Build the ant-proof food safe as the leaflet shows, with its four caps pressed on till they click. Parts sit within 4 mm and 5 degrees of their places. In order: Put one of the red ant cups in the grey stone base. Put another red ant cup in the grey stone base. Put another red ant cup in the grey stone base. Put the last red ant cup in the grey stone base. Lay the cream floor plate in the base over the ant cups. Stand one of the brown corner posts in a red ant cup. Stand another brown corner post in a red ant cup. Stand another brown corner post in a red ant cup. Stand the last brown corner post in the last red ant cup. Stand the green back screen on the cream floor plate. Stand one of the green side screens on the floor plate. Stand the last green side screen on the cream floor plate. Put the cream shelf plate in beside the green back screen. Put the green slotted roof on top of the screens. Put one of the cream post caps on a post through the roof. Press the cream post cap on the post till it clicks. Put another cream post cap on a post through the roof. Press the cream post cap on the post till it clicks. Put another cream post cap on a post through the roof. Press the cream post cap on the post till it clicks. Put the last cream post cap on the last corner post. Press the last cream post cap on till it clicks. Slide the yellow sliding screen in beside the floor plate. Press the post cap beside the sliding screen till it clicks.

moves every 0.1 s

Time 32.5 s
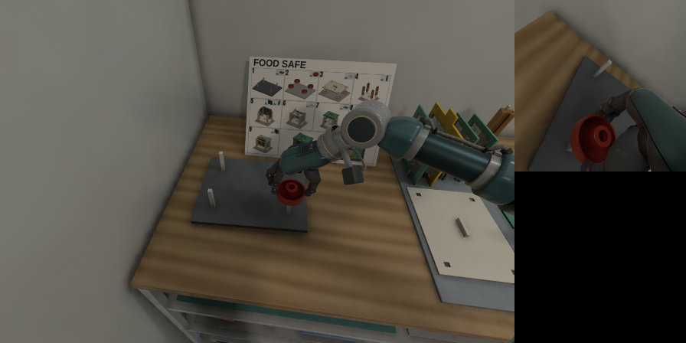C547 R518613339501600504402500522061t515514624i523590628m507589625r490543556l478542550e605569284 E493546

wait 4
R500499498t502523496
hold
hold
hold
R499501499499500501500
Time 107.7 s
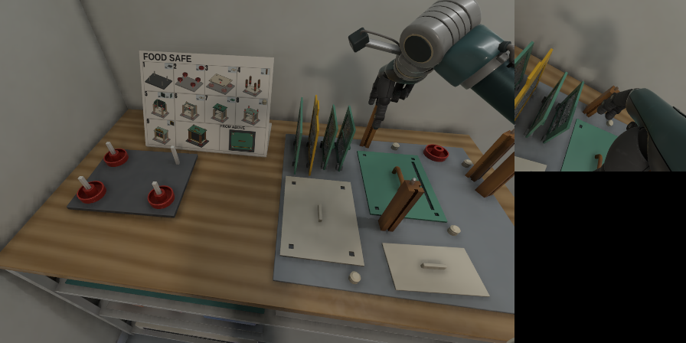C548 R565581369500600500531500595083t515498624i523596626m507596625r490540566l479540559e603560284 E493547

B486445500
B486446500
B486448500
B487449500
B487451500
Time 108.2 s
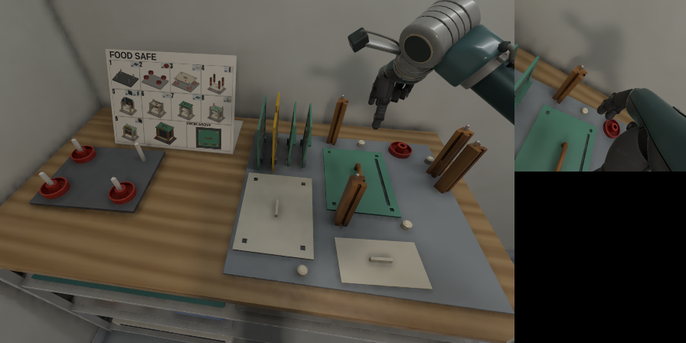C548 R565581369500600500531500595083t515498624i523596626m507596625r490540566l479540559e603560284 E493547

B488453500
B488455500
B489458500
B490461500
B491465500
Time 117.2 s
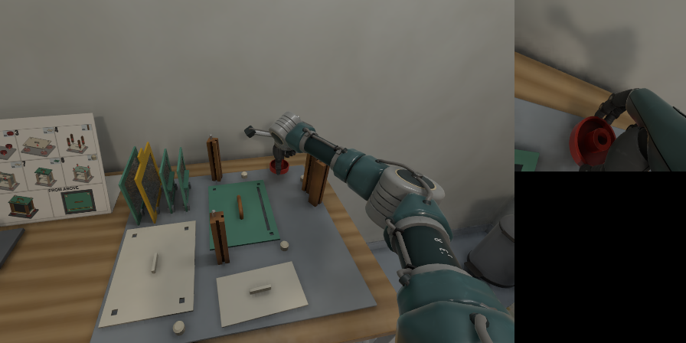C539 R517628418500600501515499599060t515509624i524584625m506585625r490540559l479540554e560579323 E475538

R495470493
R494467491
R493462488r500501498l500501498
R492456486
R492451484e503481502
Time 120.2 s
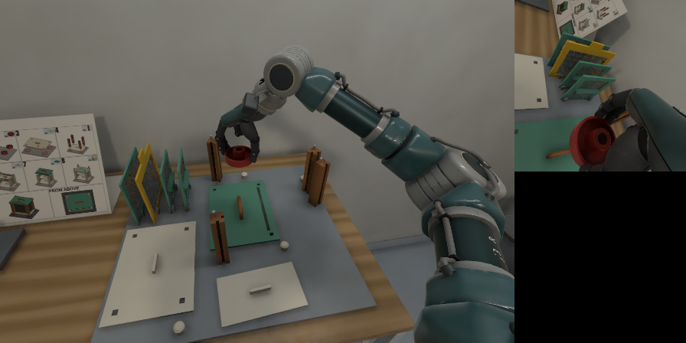C539 R487583367500600500414500550060t515509624i524584625m506585625r489543556l478542551e574567320 E475538

R492500485499488500500
R493499488500490500500
R494499490500493500500
R495500492500495500500
R497500495500497500500
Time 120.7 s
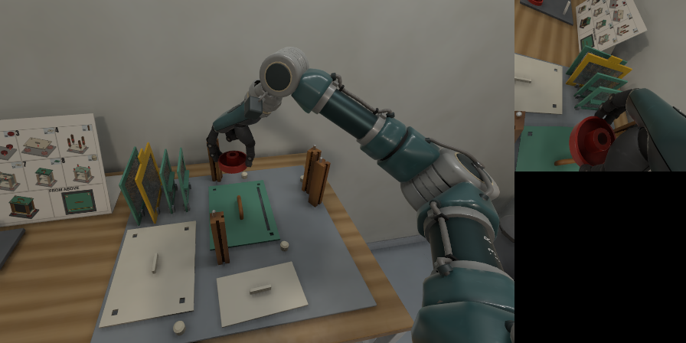C539 R484583362500600500406500535060t515509624i524584625m506585625r489543556l478542551e572568320 E475538

hold
hold
hold
B501503500
B502509500
B504517500
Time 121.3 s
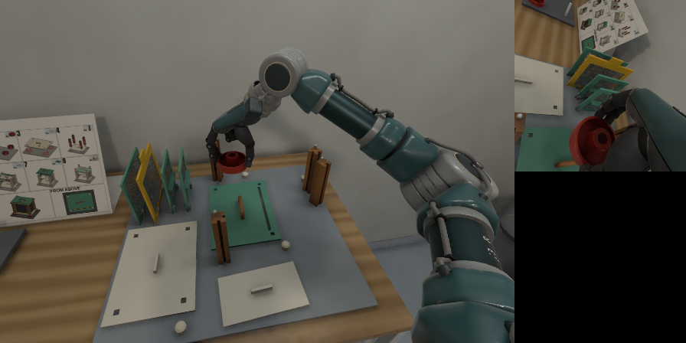C539 R483583362500600500406500535060t515509624i524584625m506585625r489543556l478542551e572568320 E475538

B507525501
B509532501
B510539501
B511545500
B513551500
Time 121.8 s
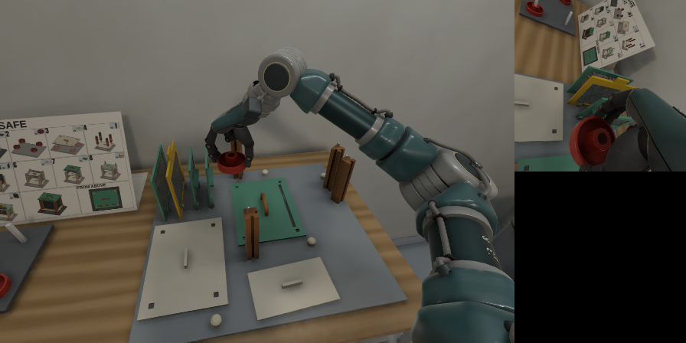C539 R483583362500600500406500535060t515509624i524584625m506585625r489543556l478542551e571568320 E475538

B515556500
B516560501
B517564501
B517568501
B518571501
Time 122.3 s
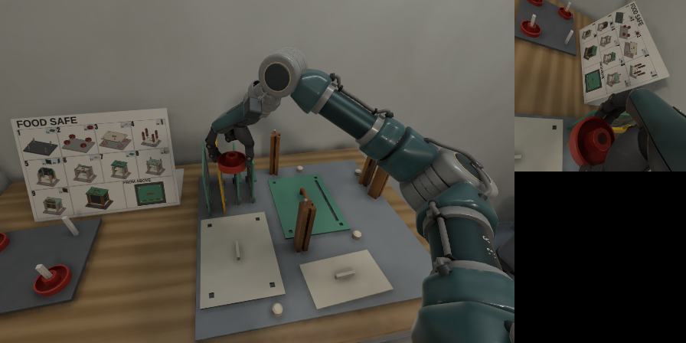C539 R483583362500600500406500535060t515509624i524584625m506585625r489543556l478542551e575568321 E475538

B519573501
B519574501
B519575501
B519575501
B520574501
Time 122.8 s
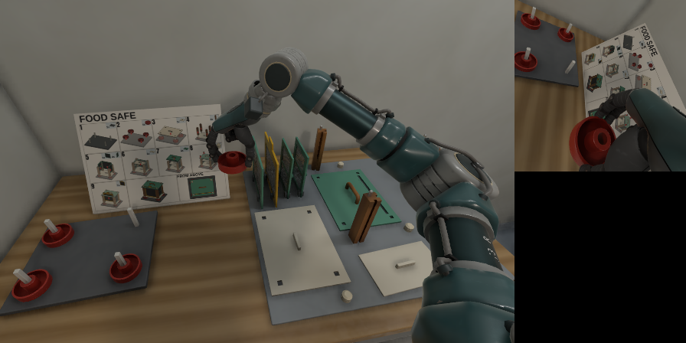C539 R483583362500600500406500535060t515509624i524584625m506585625r489543556l478542551e572568320 E475538

B519572501
B518569501
B517567501
B516563501
B515559501
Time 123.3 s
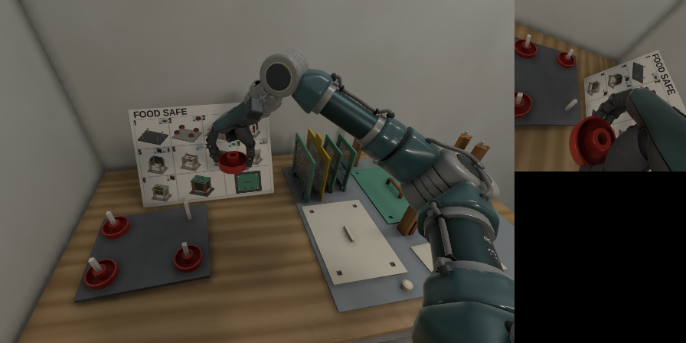C539 R484583362500600500406500535060t515509624i524584625m506585625r489543556l478542551e576568321 E475538

B514553501
B513548500
B511542500
B509536500
B507529501
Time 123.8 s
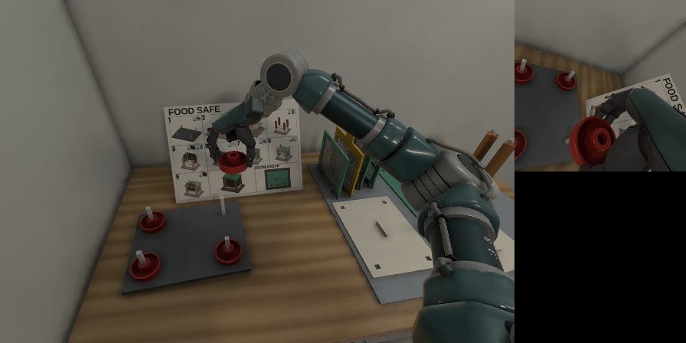C539 R484583362500600500406500535060t515509624i524584625m506585625r489543556l478542551e575568320 E475538

B506522501
B504515500
hold
hold
hold
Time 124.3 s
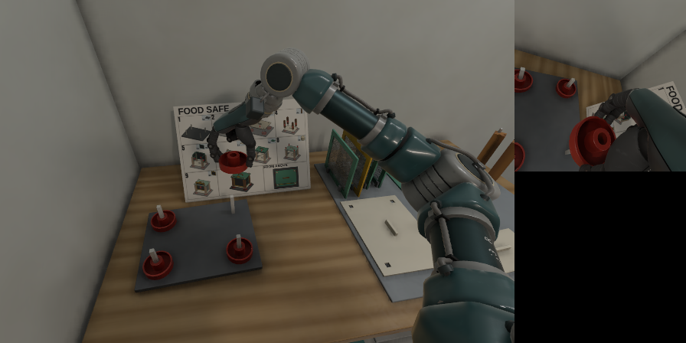C539 R484583362500600500406500535060t515509624i524584625m506585625r489543556l478542551e573568320 E475538

hold
hold
hold
hold
hold
hold
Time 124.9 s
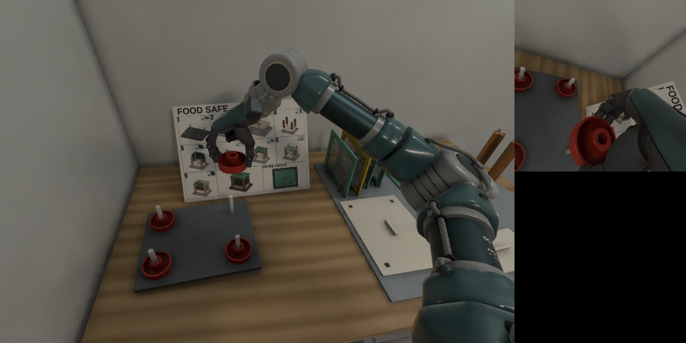C539 R483583362500600500406500535060t515509624i524584625m506585625r489543556l478542551e572568320 E475538

E512506
E535517
E559529
E569535
E556528
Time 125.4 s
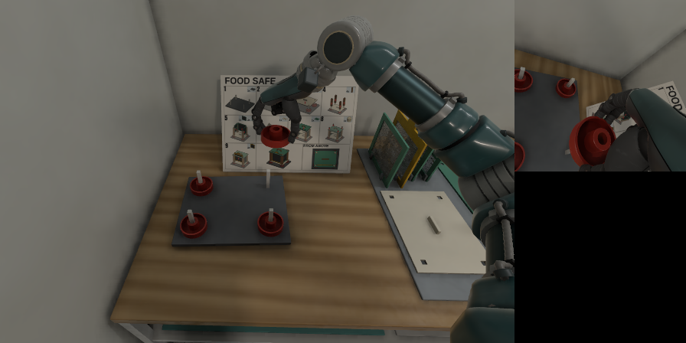C545 R508581363500600500414500551060t515509624i524584625m506585625r489543556l478542551e588566306 E486543

hold
hold
hold
hold
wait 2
R498505502500498500500
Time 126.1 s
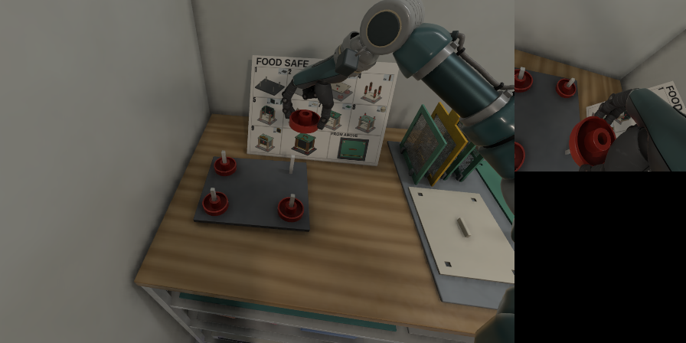C548 R523580361500600500420500561060t515509624i524584625m506585625r489543556l478542551e596565295 E493547

R498512506500495500500
R497522511500491500500
R496528514501488500500
R496533516501486500500
R497533517501485500500
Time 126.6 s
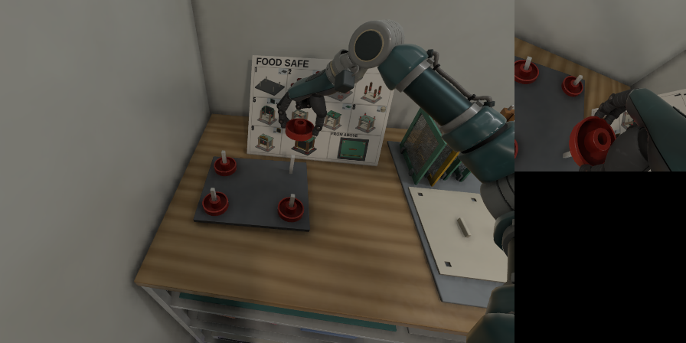C548 R522591367500600500412500547060t515509624i524584625m506585625r489543556l478542551e592570298 E493547

R498529516501487500500
R498525513501489500500
R498520508501493500500
R499517505500496500500
R499515502
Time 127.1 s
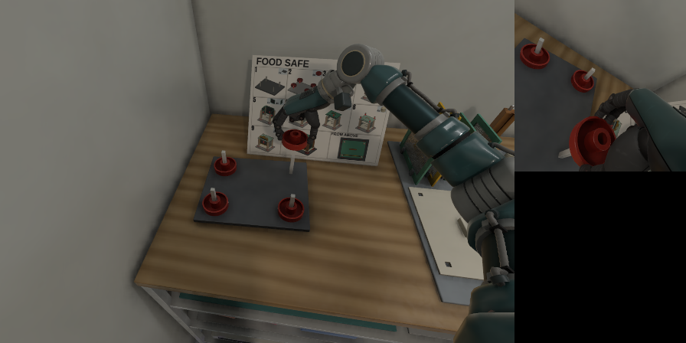C548 R522604374500600501405500531060t515509624i524584625m506585625r489543556l478542551e587575301 E493547

R500515501
R500516499
R500516498
R500514498
R500511499
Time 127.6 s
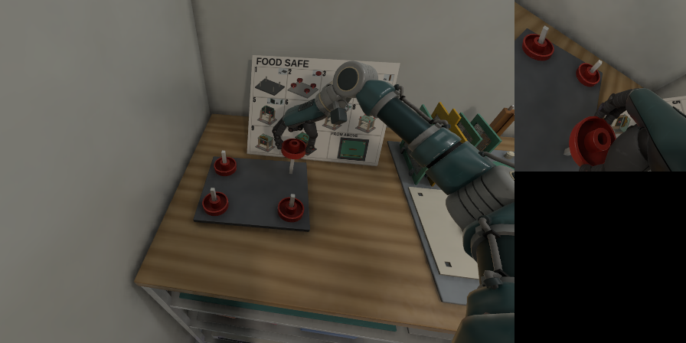C548 R522612374500600500405500531060t515509624i524584625m506585625r489543556l478542551e587579300 E493547

R500505499
hold
Rt503528496i497486499
hold
R499500499
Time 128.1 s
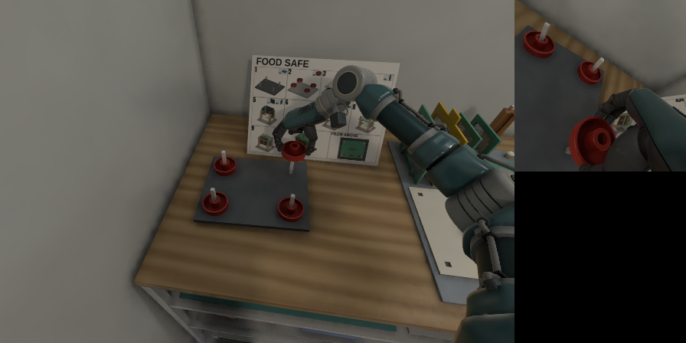C548 R522614374500600501405500531060t516509624i523584625m506584625r489543556l478542551e587580300 E493547

R499501499e501497500
R498502498
R499501498
R499502498t500529496i499487499
R499502499
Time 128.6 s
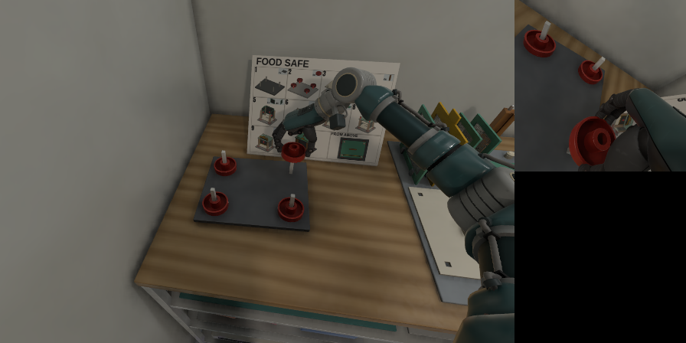C548 R522615374500600501405500531060t516509624i523584625m506584625r489543556l478542551e587579300 E493547

R499502499
R499502498
R499503498
R499503499
R500503499
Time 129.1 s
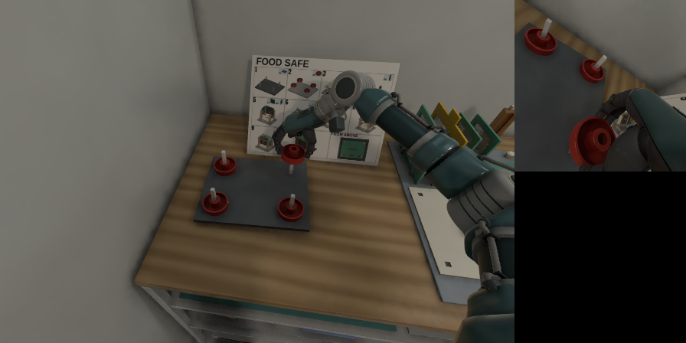C548 R522616374500600501405500531060t515509624i523584625m506584625r489543556l478542551e587580299 E493547

hold
hold
hold
R498501499
R498503499
R499505498
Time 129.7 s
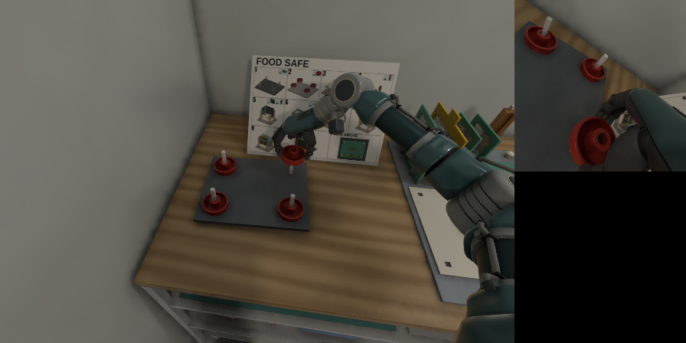C548 R522618374500600501405500531060t515509624i523584625m506584625r489543556l478542551e587580299 E493547

R499506499
R500509499
R499513499t500528495i499487499
R500514499
R499514499
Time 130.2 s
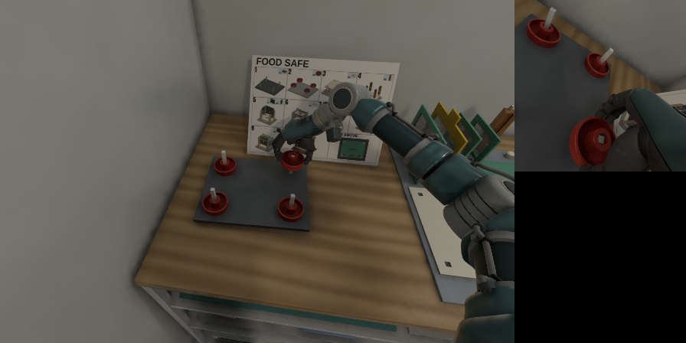C548 R522624374500600500405500531060t515509624i523584625m506584625r489543556l478542551e587583299 E493547

R499513499
R499514499
R499515499
R499514499
R499512499
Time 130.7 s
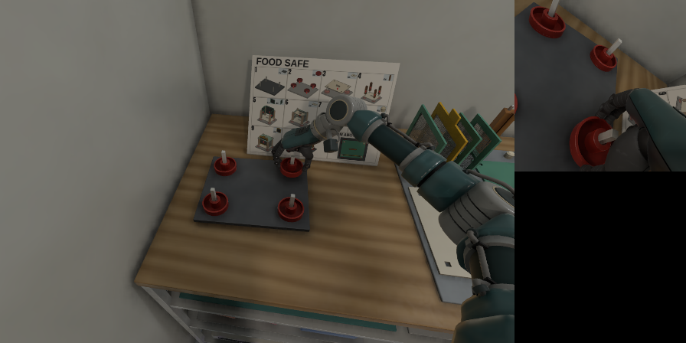C548 R522630374500600501405500531060t515509624i523584625m506584625r489543556l478542551e586586298 E493547

R498510499
hold
R499501499
R499499499
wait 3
Rt500514499i500493500m500493499
Rt500499500i500499500m500499500
Ri500501500m500501500
Rt500499500i500502500m500502500
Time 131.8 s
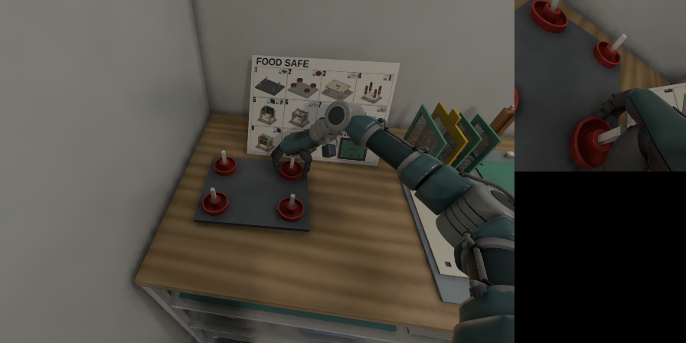C548 R522634374500600501405500531064t514506624i524585626m506585625r489543556l478542551e586587298 E493547

Rt500499500i500503500m500502500
Rt500499500i500503500m500503500
Rt500492500i500508500m500508500r500498504l500499503
Ri500509500m500509500r500499504
Ri500506500m500506500r500498507l501498506
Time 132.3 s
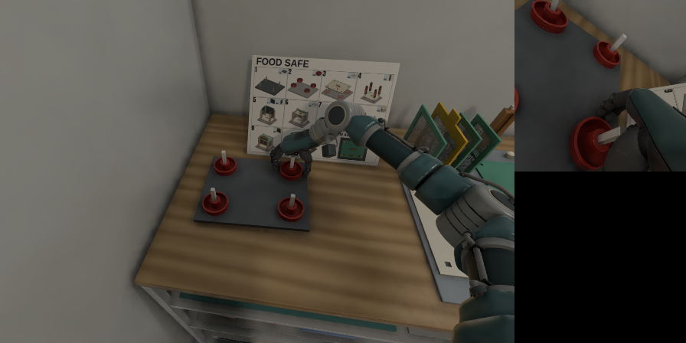C548 R522634374500600501405500531075t514501624i524592626m506592625r490542558l478541552e586587298 E493547

Rt501498500r500500504l500499503
Rr500500503l500500503
Rr500500502l500500502
Rr500500502
Rr500500502
Rl501500501
R499496499r500499501
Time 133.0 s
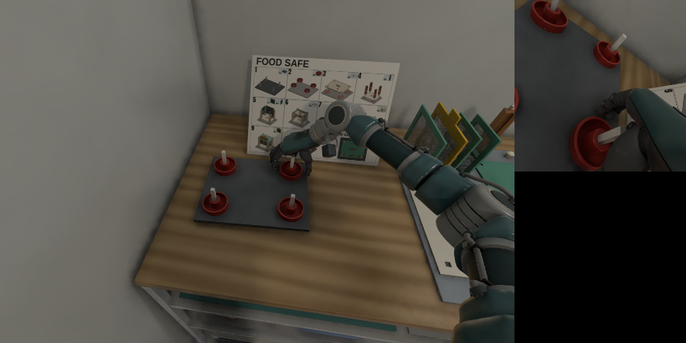C548 R522634374500600501405500531083t515498624i524595626m506595625r490541565l479540559e586587298 E493547

R499489499t500501500
R499478499r500499501l500499501
R500468498
R500460498
R500454498e503480505
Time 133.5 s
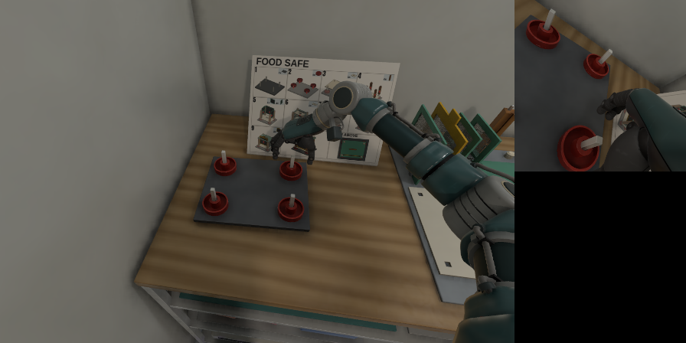C548 R522620374500600501405499531082t515499624i524595626m506595625r490540566l479539560e587583299 E493547

R503454496i500499500m500499500
R510458492
R520469487500499500500t500502500
R531481482500497500500t500509501i500498500m500497500r500500499l500500499
R539492478499497500500t500503500i500499500m500498500r501500500l501500500
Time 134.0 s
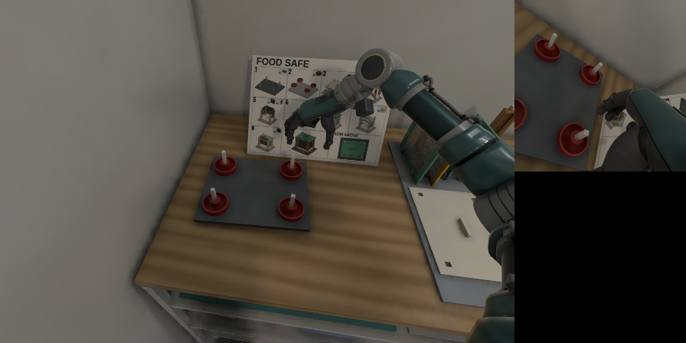C548 R532604368500600501404499529075t515503625i524594626m506593625r490540566l478539559e593575296 E493547

R542499474499497500500t500503500i500496500m500495500
R543501472499497500500t500503500i500496500m500495500
R544501472500496500500i500496500m500495500
R544500472500496500500t500504500i500496500m500495500r499500500e526489467
R544500471500497500500t499503500i500496500m500496500
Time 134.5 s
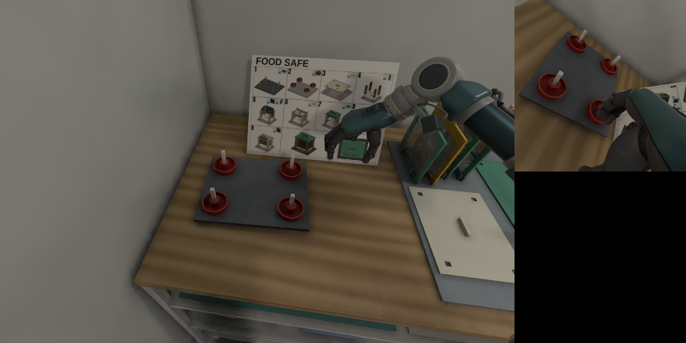C548 R555604355500600501403499523064t515507625i524588626m506586625r490540566l479539560e607572280 E493547

R545500470499497500500t499503500i500496500m500495500
R544499470499497499500t500504500i500496500m500496500
R544499472499497499500i500496500m500495500
R545499475500497500500t500503500i500496500m500496500
R546501475499497500500t500504500i500495500m500495500
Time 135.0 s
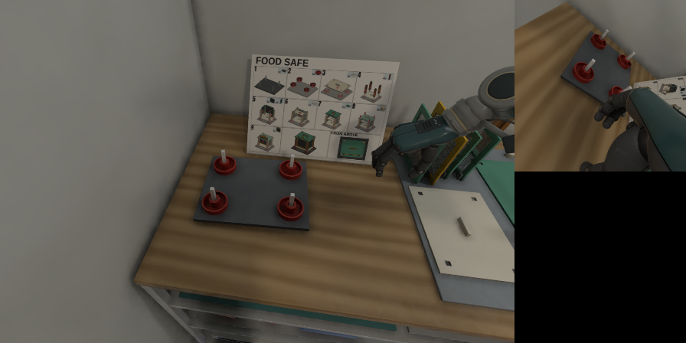C548 R575603342500600501402500519054t515512625i524582626m506580625r490540566l479539560e617564262 E493547

R545501474499497500500t500504500i500495500m500496500
R544502475500497500500t500504500i500495500m500495500
R545504478500497500500t500504500i500495500
R547506482t500504500i500495500m500496500
R548508485t500504500i500496500
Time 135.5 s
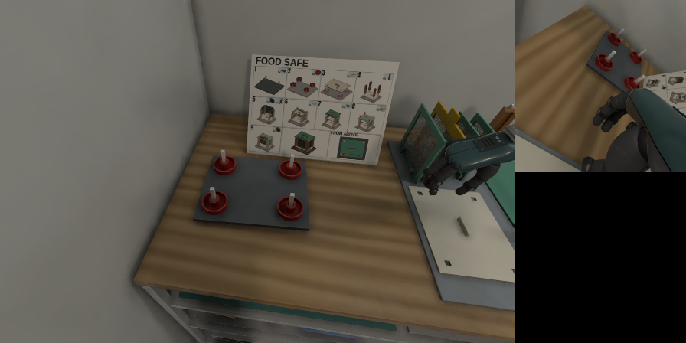C548 R602606331499600500401499514040t515518625i524573626m506573625r490540566l479539560e620557251 E493547

R546508488t500504500i500496500m500497500
R543507490500500499500t500501500i500499500m500499500
R536509492t500508498i500495499m500496499r500501499l500501499
R528511493t500502500i500498500m500498500r500501500l500501500
R519514496t500505499i500497499m500498499
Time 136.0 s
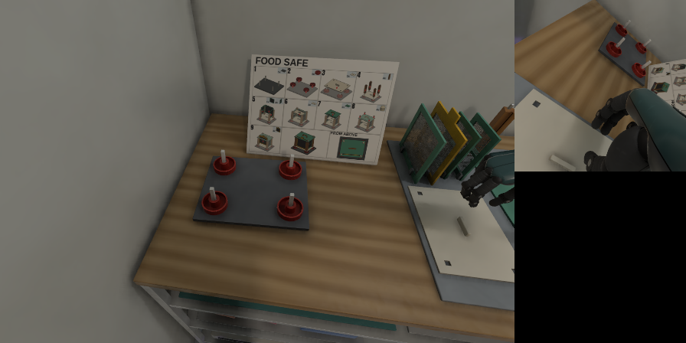C548 R621611327499600500401499514030t515524624i524569625m506569625r490541566l479540559e620557250 E493547

R512516497t501512498i499494499m500494499r500500498l500500498
R507519498t500501500i500499500m500499500r500499500l500499500
R504520498t500497501i500503501m500502501
R501521499i501504501
R500521499
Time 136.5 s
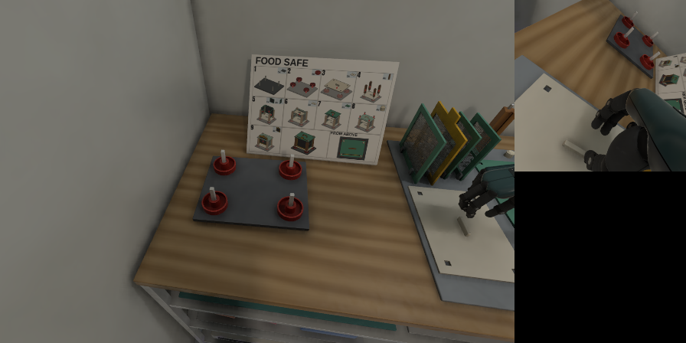C548 R624620326500600500401500514028t515526624i523569625m506569625r490540566l479539559e619560252 E493547

R499518499
R499513499
R499507499
hold
R499500498
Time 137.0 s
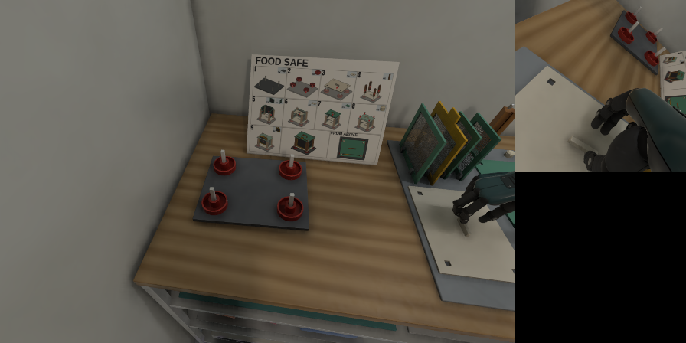C548 R624626326500600500401500514029t515525624i524569625m506569625r490540566l479539559e619561253 E493547

hold
hold
R499503499
R499507499
R499510499
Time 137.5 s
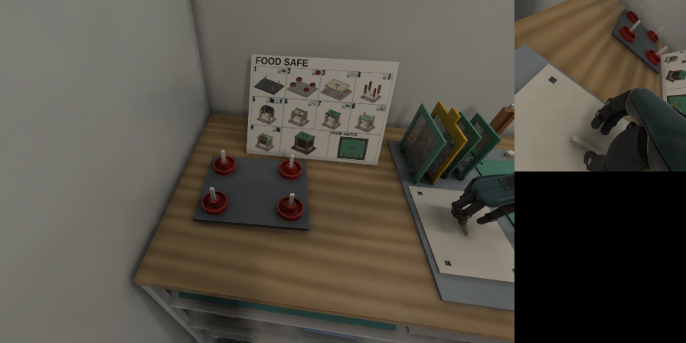C548 R624628326500600500401500514029t515525624i524569625m506569625r490540566l479539559e619562253 E493547

R499510499
R499510499
R499509499
R500508499
R500506499
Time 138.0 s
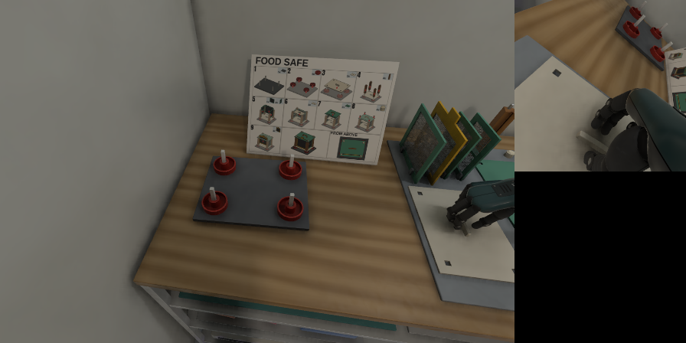C548 R624634326500600500401500514029t515525624i524569625m506569625r490540566l479539559e618563255 E493547

hold
hold
hold
Rt500505500i500495500m500495500
hold
Rt500505500i500494500m500495500
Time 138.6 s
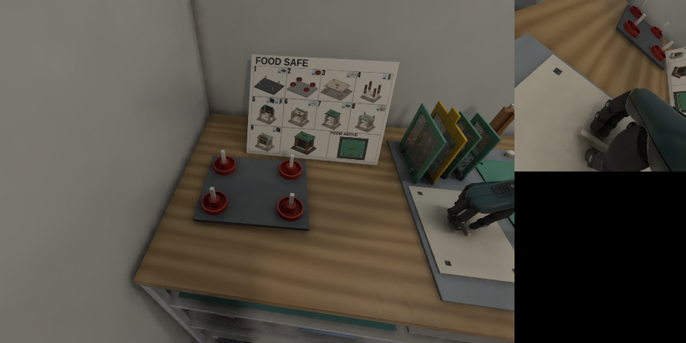C548 R625634326500600500401500514021t515529624i524565626m506565625r490540566l479539559e618564255 E493547

Rt500504500i500494500m500495500
Rt500504500i500494500m500495500
Rt500504500i500494500m500495500
Rt499504500i500494500m500495500
Rt499504500i500494500m500495500
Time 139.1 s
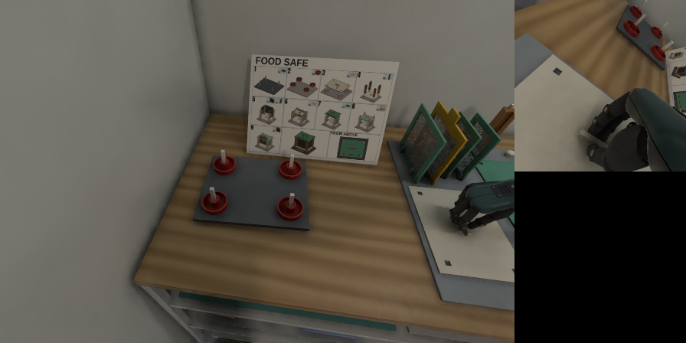C548 R624634326500600500401500514007t515535624i524557626m506557626r490540566l479539559e618564255 E493547

Rt500505500i499499499m500495500
Rt500501500i499498499m500499500
Rt502515494i498490496m500493496r500501499l500501499
Rt504529486i496482493m499486492r500500497l500501498
Rt506539478i495478490m499481488l501500497
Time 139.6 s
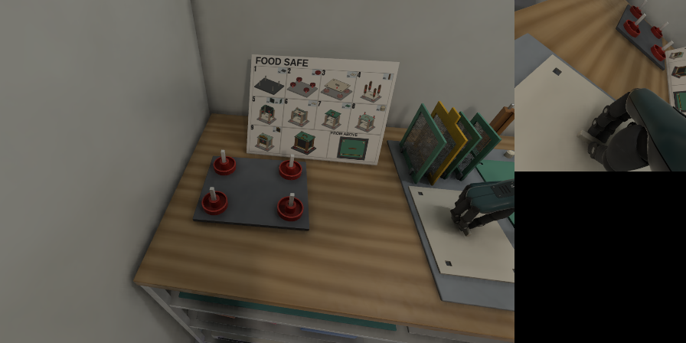C548 R625634326500600500401500514002t515538624i523555626m505555625r490540564l479539558e618564255 E493547

Rr500500497l501501497
Ri496478489r500500497
Rt506537479r500500497l500500498
Rr500500497l500500498
hold
Rr500501497l500501498
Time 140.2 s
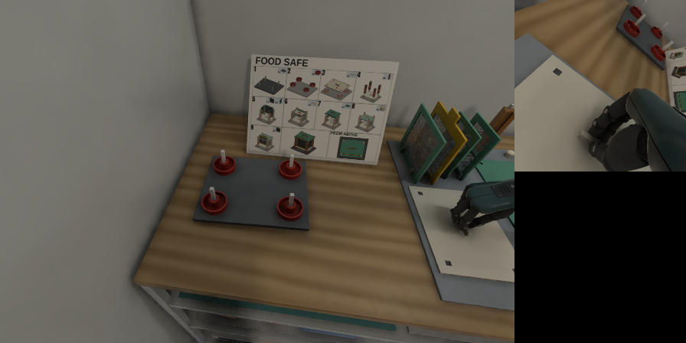C548 R625634326500600500401500514002t515538624i523554626m505555625r490540560l479540554e618564255 E493547

hold
hold
R498495498t505537479r500501499l500501498
R498490497
R499488495
R499488495r500501499
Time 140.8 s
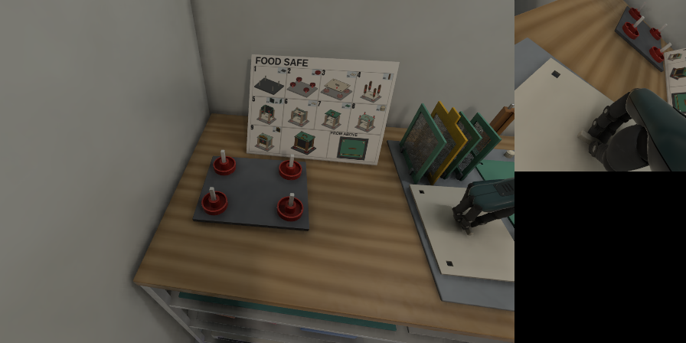C548 R624632326500600500401500514001t514538624i523554626m505555625r490541557l478542551e619562254 E493547

R499489496
R499489497
R499493498
hold
hold
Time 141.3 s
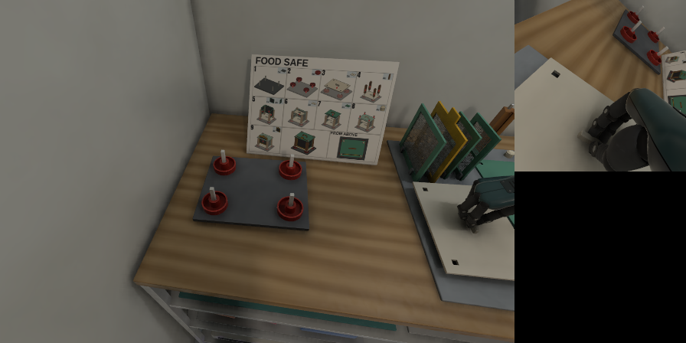C548 R624628325500600500401500514001t514538624i523554626m505555625r490542556l478542551e619561252 E493547

hold
hold
hold
R498499498
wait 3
R499491499
R498484498499500501500
